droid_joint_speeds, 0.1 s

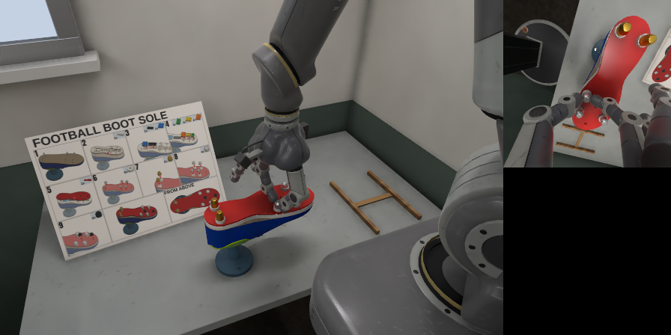R joints -33 12 -18 138 -3 36 -16, 397 99 193, 0 0 -100, 95 30 0, 12, tips 0 -20 175, 30 110 167, 0 15 176, -30 111 168. Torso joints 808. Base. Camera -78 331 656, 76 -28 -59, -36 -93 -2

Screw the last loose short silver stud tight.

[0.31, 0.00, 0.33, -0.02, -0.22, 0.02, -1.71, 1.00, 0.000, 0.000, 0.000, 0.000, 0.000, 0.000, 0.000, 0.000, 0.000, 0.000, 0.000, 0.000, 0.000, 0.000, 0.000, 0.00]
